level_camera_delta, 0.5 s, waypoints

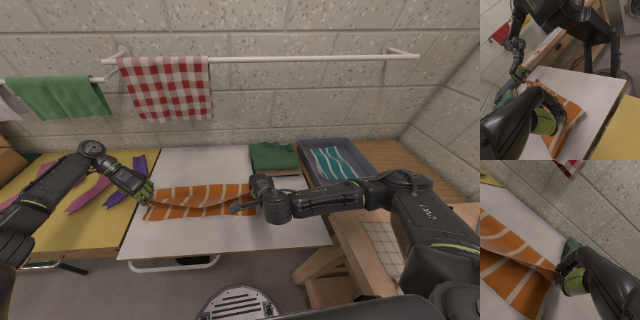R 52 519 345, -4 96 27, -14 -27 95, 0, tips 14 43 123, 22 57 125, 4 54 124, -13 50 122, -27 52 109. L -353 523 309, 13 99 -6, -91 14 39, 0, tips 15 -48 121, 22 -55 125, 4 -57 124, -12 -52 121, -28 -54 109. Base. Head -8 45. Camera 587, 0 71 71, 100 0 0

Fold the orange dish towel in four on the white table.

R501518471502502500500t503515494i499489496m500497499r500500500l500500500 L500513477500519501500t502491496i499508496m500503498r500500500l500500500 B500500500 E499500
